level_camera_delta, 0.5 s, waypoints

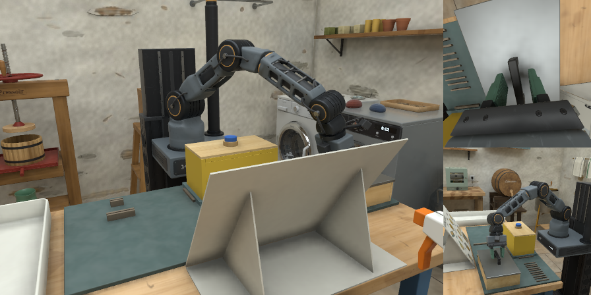R 332 331 891, 30 95 13, 41 -1 -91, 41. Base. Camera 441, 0 29 96, 100 1 0

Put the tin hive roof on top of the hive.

R500509500500501500460 B501500500
